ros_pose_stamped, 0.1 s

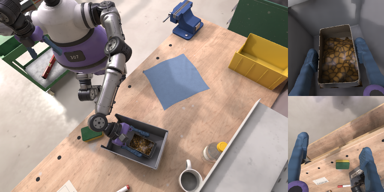R 375 31 270, 0 0 -100, 0 100 0, 100. L 745 393 56, 34 74 -59, 91 -42 0, 72. Camera 896 475 783, -46 -7 -89, 6 99 -11
right_pose: {position: {x: 0.3755, y: 0.0311, z: 0.2704}, orientation: {x: 0.000, y: -1.000, z: 0.000, w: 0.000}}
right_gripper: {position: 0.1000}
left_pose: {position: {x: 0.7453, y: 0.3934, z: 0.0558}, orientation: {x: -0.750, y: -0.480, z: -0.382, w: 0.246}}
left_gripper: {position: 0.0723}

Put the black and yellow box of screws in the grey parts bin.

right_pose: {position: {x: 0.3748, y: 0.0308, z: 0.2707}, orientation: {x: 0.000, y: -1.000, z: -0.001, w: 0.000}}
left_pose: {position: {x: 0.7446, y: 0.3926, z: 0.0548}, orientation: {x: -0.750, y: -0.480, z: -0.383, w: 0.246}}
left_gripper: {position: 0.0637}
